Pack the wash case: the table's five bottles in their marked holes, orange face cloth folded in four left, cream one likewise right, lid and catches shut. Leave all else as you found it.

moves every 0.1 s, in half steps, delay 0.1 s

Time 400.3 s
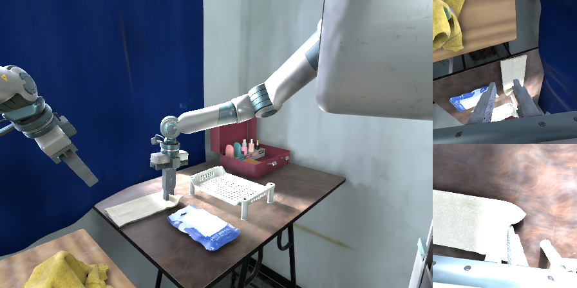C516 R455615467493600495574508566009e541525478 L419566401519584551431474568039e422490285

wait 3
R504492500
R502476499503500497500
R498450496504500498500
R493428494505500498500
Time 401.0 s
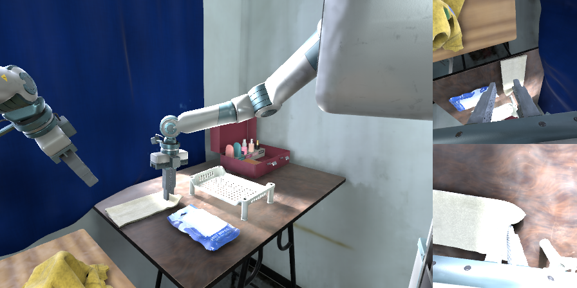C516 R455615467494600495575508566009e541525478 L419566402519584551431474568039e422490285

R490410492
R489402490505500498500
R491400489505500498500
R491398489505502498500e476458515
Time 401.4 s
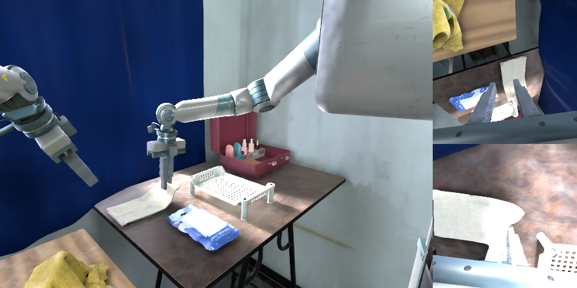C516 R453602466495600498575506566009e540521481 L419566402519584551431474568039e422490285

R493398485505502498500e476456515
R493396485505502498500
R497396484504504498500
R500394485504504498500
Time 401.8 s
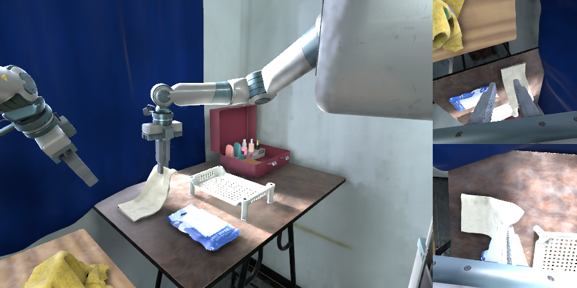C516 R451586464495600501575503566009e538514484 L419566402519584551431474568039e422490285

R502394486504504500500
R502396486504504500500
R502398486504504500500
R502398486504506498500
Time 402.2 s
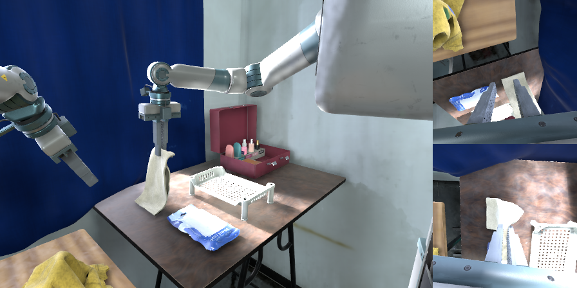C516 R451569462495600503577502564009e535508486 L419566402519584551431474568039e422490285

R508398490504508498500e477452508
R518400496504510498500e487438519
R539412513504516498500e511424534
R557430529502522499500e534420546
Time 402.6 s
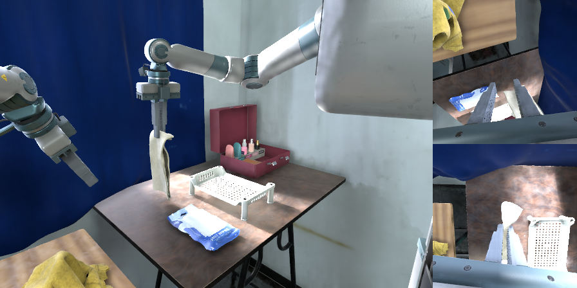C516 R452553460495600506579500561009e533500488 L419566402519584551431474568039e422490285

R574452543499528498500e557440549
R582472551497530497500e571466545
R586484556495532498500e579484539
R584490556495532498500
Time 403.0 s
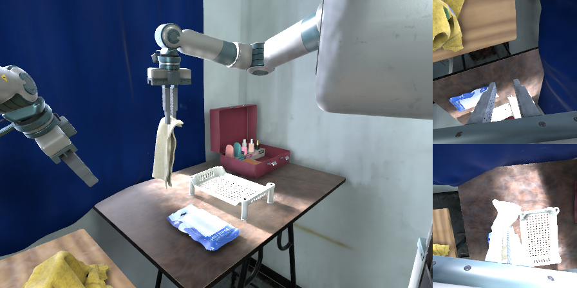C516 R462543466496600507587500550009e541490496 L420566401519584551431474568039e422490285

R585492558497532497500
R587492557497530497500
R587490557497530499500
R586490560497530499500
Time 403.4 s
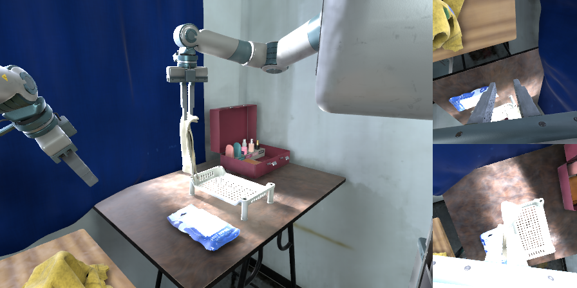C516 R475542476498600505594500534009e555488502 L419566402519584551431474568039e422490285

R585492558497532499500
R580490556497530499500
R559492539497522499500
hold
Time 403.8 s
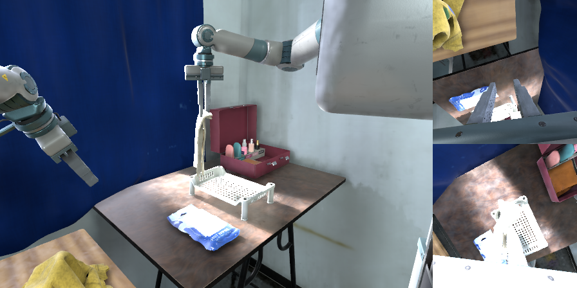C516 R489541486499600503598500518009e571486505 L420566402519584551431474568039e422490285

hold
hold
hold
hold
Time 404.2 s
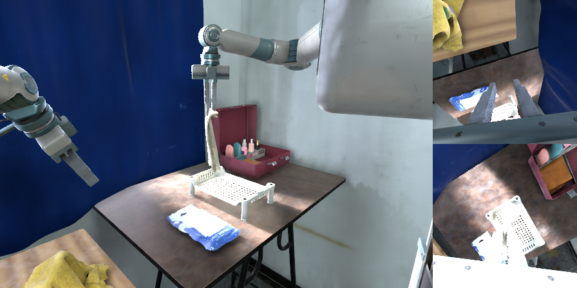C516 R493541489500600502599500513008e575486506 L420566402519584551431474568039e422490285

hold
hold
hold
hold
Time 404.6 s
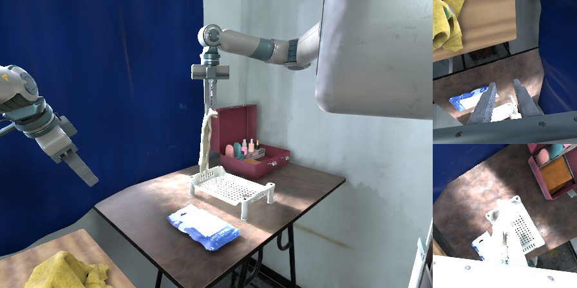C516 R493541489500600503599500513008e575486506 L420566402519584551431474568039e422490285

hold
hold
hold
R532492517498512501500
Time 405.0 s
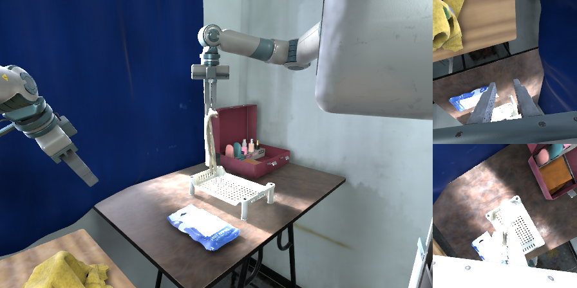C516 R493541489500600503599500513008e575486506 L419566402519584551431474568039e422490285

R559488535497522499500
R580486552496528500500
R586488556496530500500
R586492560497532499500
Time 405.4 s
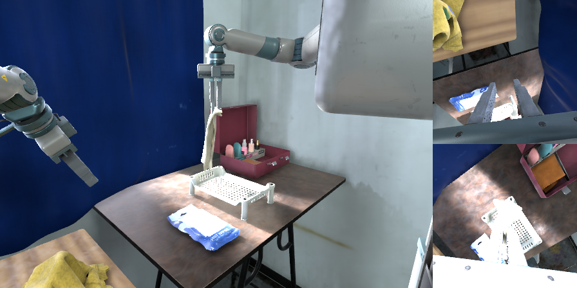C516 R499539493500600501600500504008e583484507 L419566402519584551431474568039e422490285

R582494562499532498500
R581496562499532498500
R579500563499532498500
R579500563499534498500
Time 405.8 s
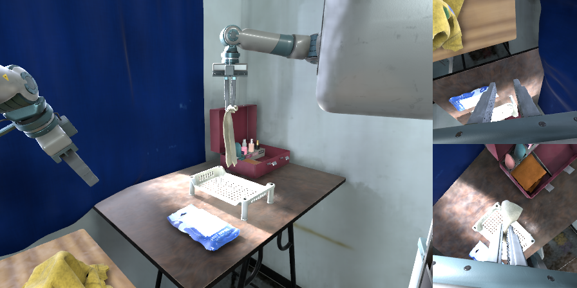C516 R513539503500600500599500487008e598480507 L420566402519584551431474568039e422490285

R580502565501534497500
R580500567501534497500
R580500567501534497500
R580500565499534498500
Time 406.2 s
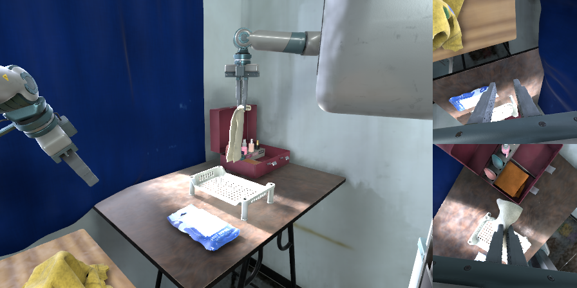C516 R526539514501600499595498469008e610475505 L420566402519584551431474568039e422490285

R579502563499534498500
R579502563501532497500
R579502563501532497500
R580502565501534497500
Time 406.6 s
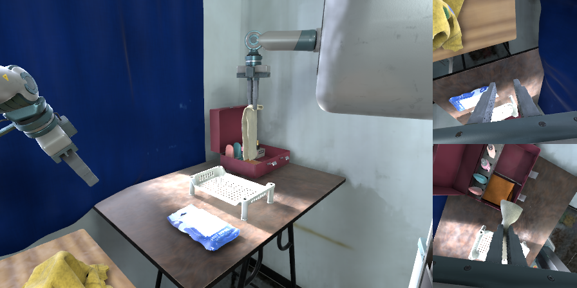C516 R538540525502600498587497452008e619471503 L420566402519584551431474568039e422490285

R580502565501534497500
R580502565499534498500
R580500565499532498500
R578502566499530498500
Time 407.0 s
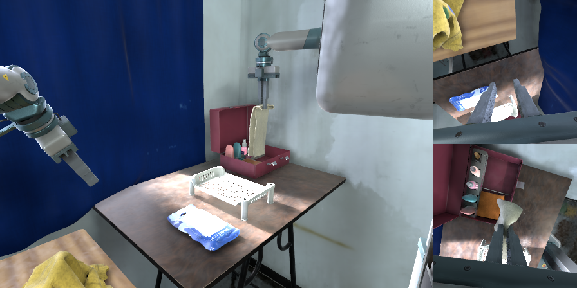C516 R551541536503600497577496436008e626467500 L420566402519584551431474568039e422490285

R578504566501528497500
R577508564501522497500
R577512564502516499500
R570516558
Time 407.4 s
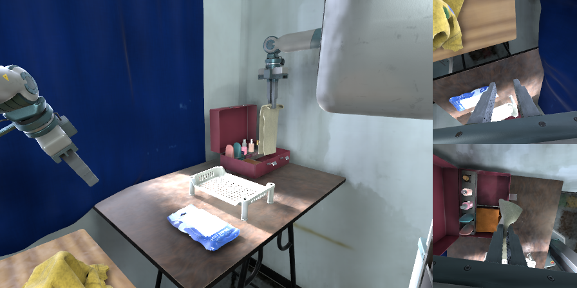C516 R563542548504600496566495425008e629465499 L420566402519584551431474568039e422490285

R563516553502504499500
R549514541
R537510529
R523504516
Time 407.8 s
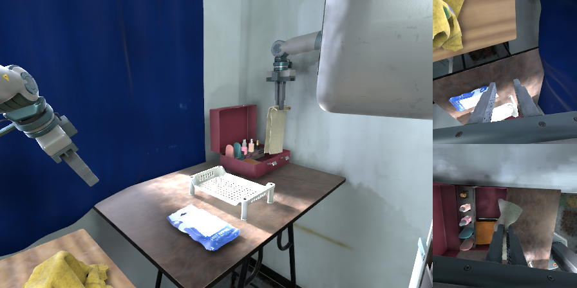C516 R574545557503600496563495423008e630464498 L420566402519584551431474568039e422490285

hold
hold
hold
hold
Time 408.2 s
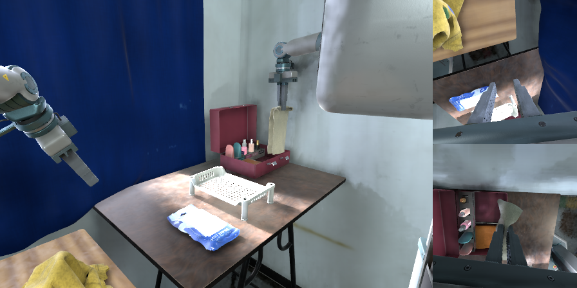C516 R577546559504600496563495423008e630464498 L420566402519584551431474568039e422490285

hold
hold
R498496496
hold
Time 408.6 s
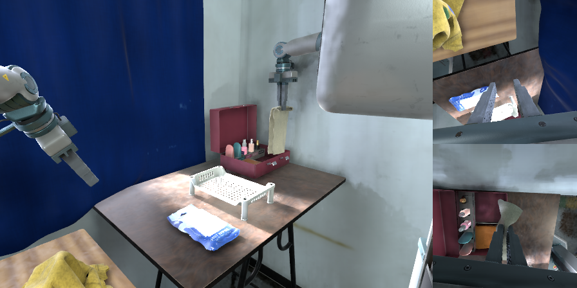C516 R577546559504600496563495423008e630464498 L420566402519584551431474568039e422490285

hold
hold
hold
hold
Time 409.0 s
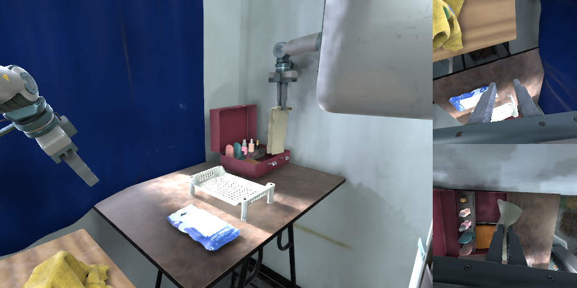C516 R576546559504600496563495423008e630464498 L420566402519584551431474568039e422490285

hold
hold
hold
hold
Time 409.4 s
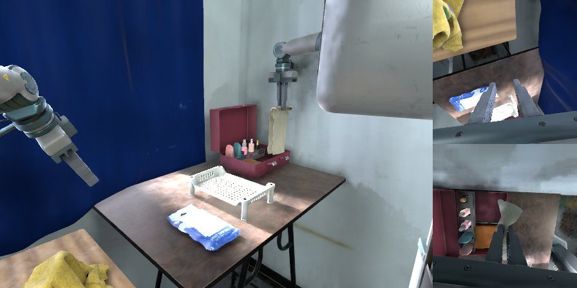C516 R576546559504600496563495423008e630464498 L420566402519584551431474568039e422490285

hold
hold
hold
hold
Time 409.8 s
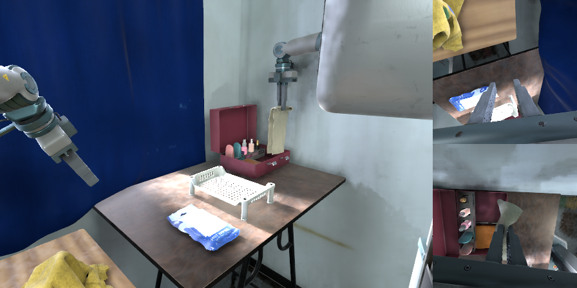C516 R576546559504600496563495423008e630464498 L420566402519584551431474568039e422490285

R502504499500504500500
R503512501500506500500
R502522505500508500500
R504530509500510500500
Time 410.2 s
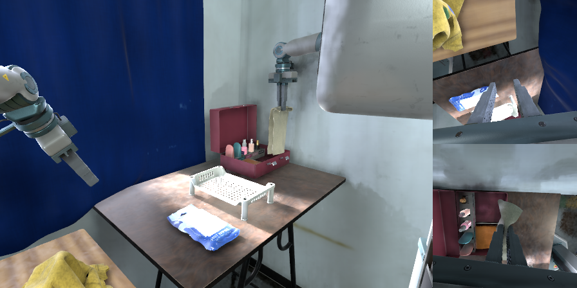C516 R576547560504600496563495422008e630465499 L420566402519584551431474568039e422490285

R506538508502510499500
R508542503502508499500
R510546498
R507546492
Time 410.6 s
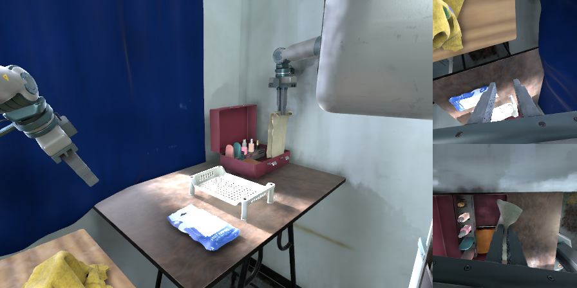C516 R577553561504600496559494419008e628467499 L420566402519584551431474568039e422490285

R508546490
R510546487
R508546490
R505546491501498502500
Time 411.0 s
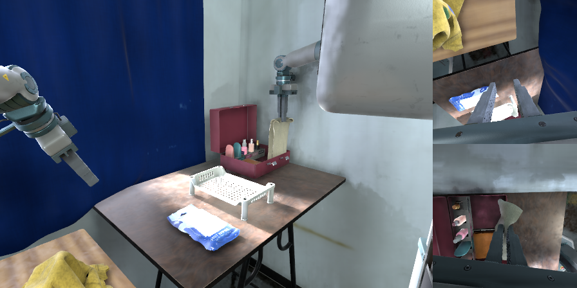C516 R578561560504600496558495419008e628468499 L420566402519584551431474568039e422490285

R496544500501496502500
R489540509500494500500
R481536517500492500500e458534514
R477532521501490502500
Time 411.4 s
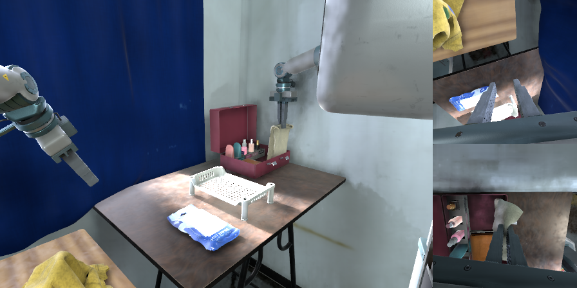C516 R578568560503600496560495420008e626471500 L420566402519584551431474568039e422490285

R472530526503490503500
R470528526506490504500
R467524530506490504500
R466522531507492506500
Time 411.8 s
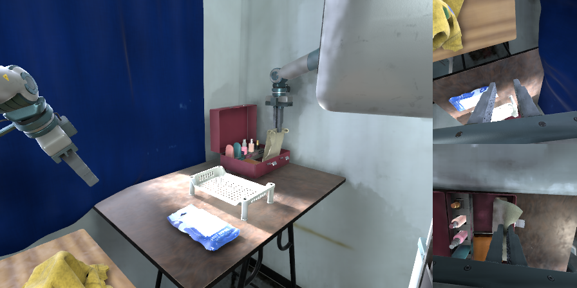C516 R574574565503600497564496423008e620476502 L420566402519584551431474568039e422490285

R466520531508492507500
R466520531508492507500
R466520531508492507500
R466518531510492507500
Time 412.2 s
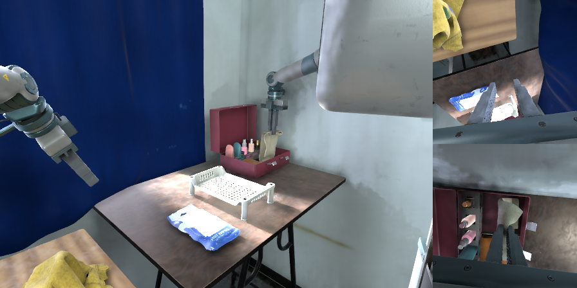C516 R569578569500600500567500426008e614481503 L420566402519584551431474568039e422490285

R466518531510494507500
R466516531510496507500
R467514530507498506500
R470510526507498506500
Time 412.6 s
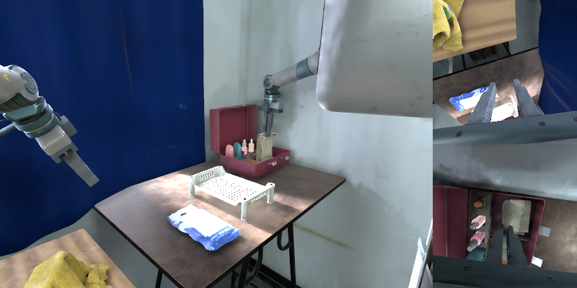C516 R563582575496600504570506429008e608485504 L420566402519584551431474568039e422490285

R476508520
R482506514506498504500
hold
hold
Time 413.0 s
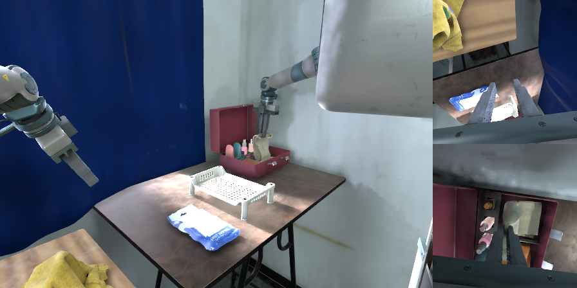C516 R558584579493600506571509430008e602488504 L420566402519584551431474568039e422490285

hold
hold
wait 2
R502498495502500504500
R504500494504498505500
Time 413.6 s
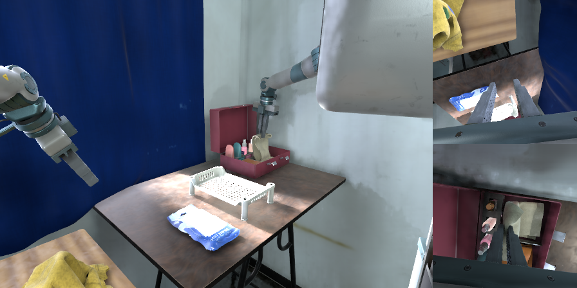C516 R558584580493599507571510430008e602489504 L420566402519584551431474568039e422490285

R508502490508498507500
R511504486509498511500
R513504485513500514500
R514506483514500516500
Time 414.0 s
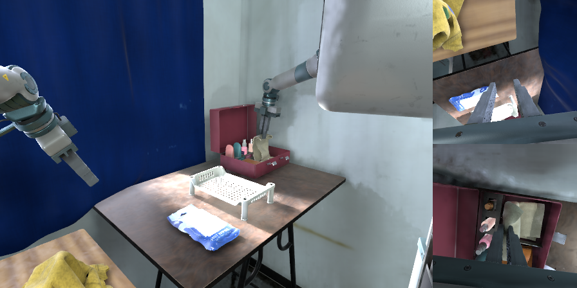C516 R559585579489599511571516431008e607488503 L420566402519584551431474568039e422490285

R516508482514500516500
R517510479514500516500
R520514476514500516500
R522516475514500516500
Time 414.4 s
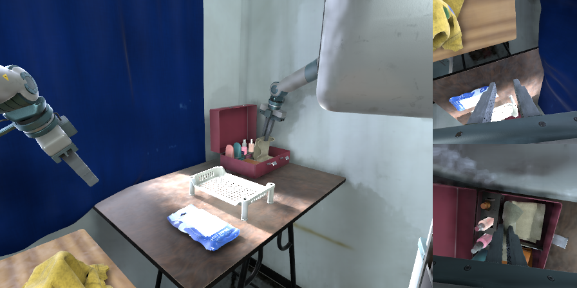C516 R561587577481596519569527433008e617484502 L420566402519584551431474568039e422490285

R522520475513500514500
R522524477510500513500
R519528478
R516528482504498505500
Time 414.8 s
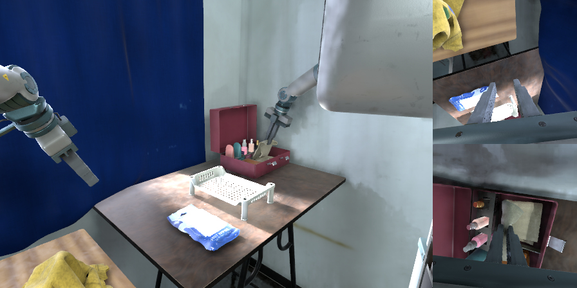C516 R565591573474593525567536435008e624480500 L420566402519584551431474568039e422490285

R511524486
R508518490503500501500
hold
hold
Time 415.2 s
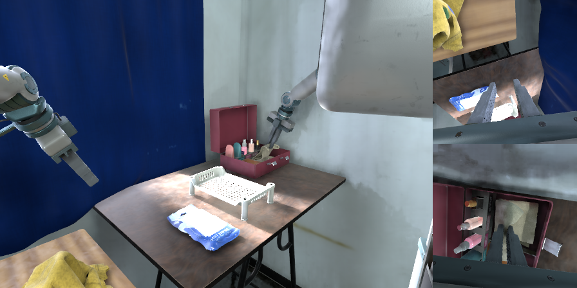C516 R567595571473593526566537435008e625480499 L420566402519584551431474568039e422490285

hold
hold
R502506495499500498500
R504512494497500497500
R505520491495500494500
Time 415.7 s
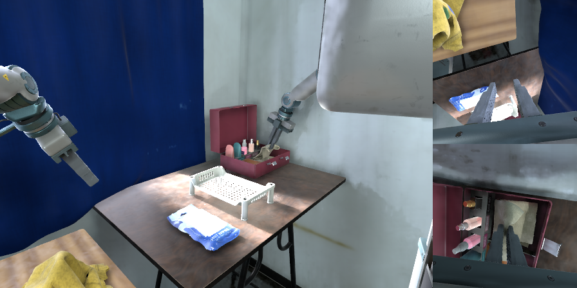C516 R567596571473593526566537435008e625480499 L420566402519584551431474568039e422490285

R507522490492500493500
R508522490491500491500
R508520490491500491500e475520507
R508514490494500492500
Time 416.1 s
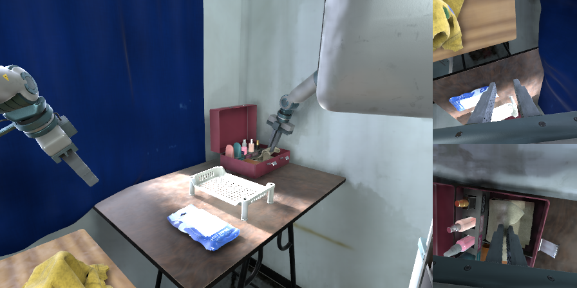C516 R568600570477595522568532434008e623484499 L420566402519584551431474568039e422490285

R507508492495500494500
R506504493496500495500
R503502497497500497522
hold
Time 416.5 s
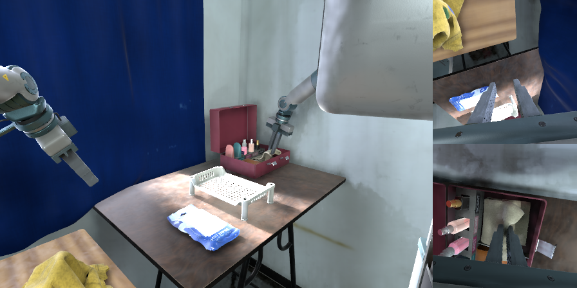C516 R569602569480596519569527433008e620485500 L420566402519584551431474568039e422490285

R501498497
hold
R501496497500500500526
hold
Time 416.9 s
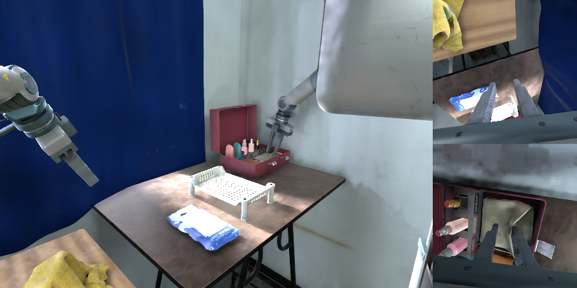C516 R569603569481597518569526433030e620486500 L420566402519584551431474568039e422490285

hold
hold
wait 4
R502484495
R504468494
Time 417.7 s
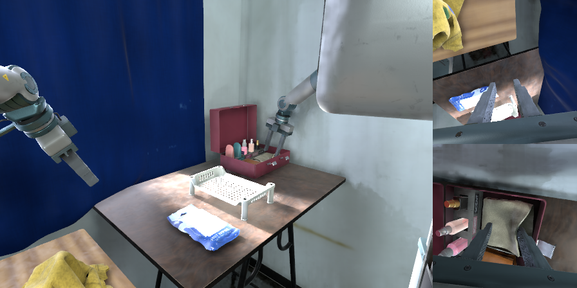C516 R569603569481597518569526433056e620486500 L420566402519584551431474568039e422490285

R506448493
R505432491
R502420486499500498500
R501414482498500496500
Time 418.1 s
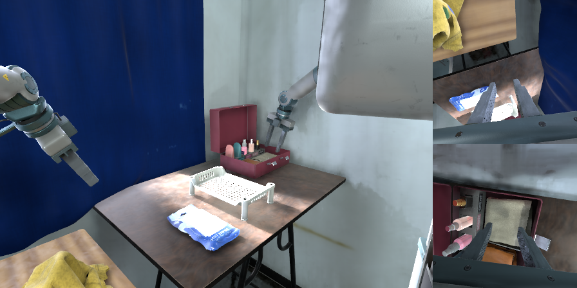C516 R570595568481597518569526433056e623481500 L420566402519584551431474568039e422490285

R496412476496500495500
R492412473495500494500
R492418473492500493500
R491426475492500493500
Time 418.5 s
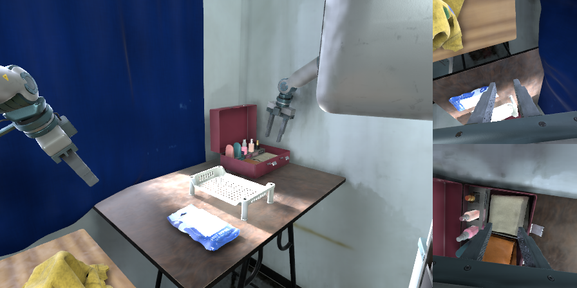C516 R569581565484597516570522432056e628472499 L420566402519584551431474568039e422490285

R493440479
R494454483496500495500
hold
R499484492
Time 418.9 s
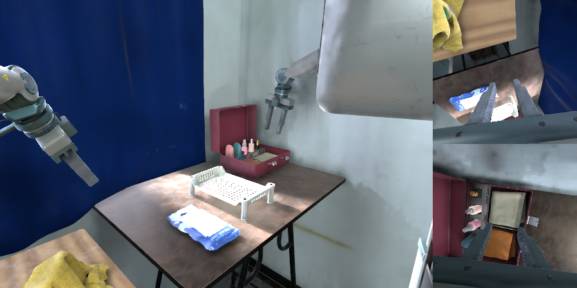C516 R568572562487598513570518431056e630468498 L420566402519584551431474568039e422490285

hold
hold
hold
R497490499503496501505
R494482501504490500507
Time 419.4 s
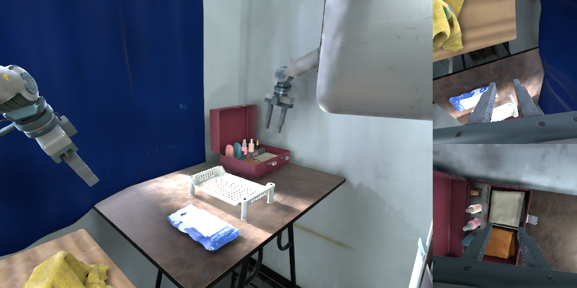C516 R567571561488598512571517431056e630467498 L420566402519584551431474568039e422490285

R487470501507480501500
R483462501512474501506
R479454503513468501500
R477448504515464500505
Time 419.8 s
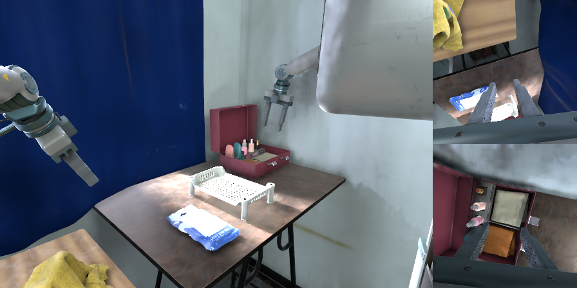C516 R566568562486598515576520438069e631466498 L420566402519584551431474568039e422490285

R476446506515462500500
R476446504516462502506
R476446504516462502500
R476446504516462502505
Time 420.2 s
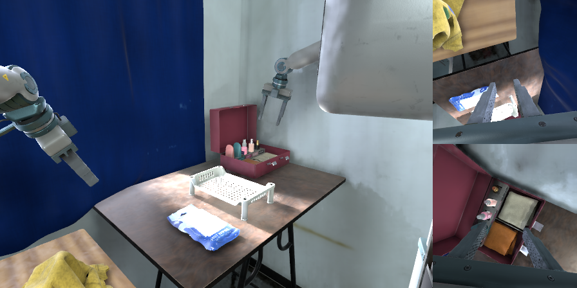C516 R562560563483596520587524457080e633463497 L420566402519584551431474568039e422490285

R476446504516462502500
R474446505516462502506
R473450508515462500500
R469454509517462499505
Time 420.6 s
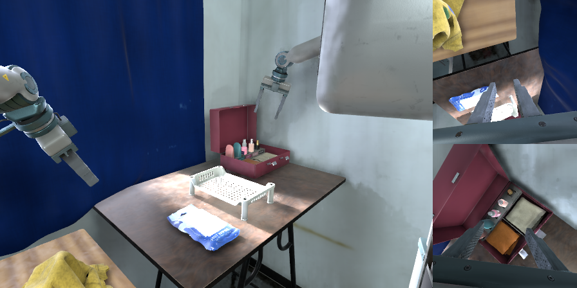C516 R558551564477594524594528479091e635460496 L420566402519584551431474568039e422490285

R468460512516464497500
R465464516518464496505
R465470520520464495500
R461474522520464495506
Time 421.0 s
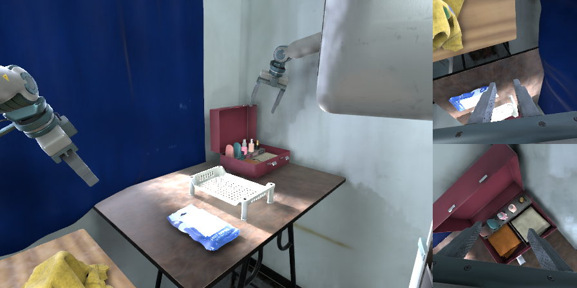C516 R552545567473592527596528502101e635460496 L420566402519584551431474568039e422490285

R460476522522464495500
R458476523522466495505
R460478524522466495500
R460478524522466495506
